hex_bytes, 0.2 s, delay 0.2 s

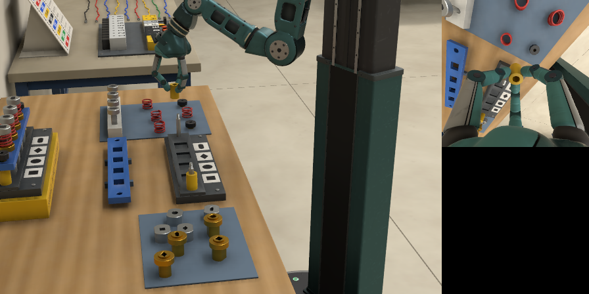R -139 637 1896, -1 100 0, 99 1 12, 21, tips 0 -18 151, 17 10 151, -16 9 151. Base. Camera 1627, -1 40 92, 100 1 0

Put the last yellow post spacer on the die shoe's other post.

71A80B8798037FC7F6F4F800800800800800800800800800800800800
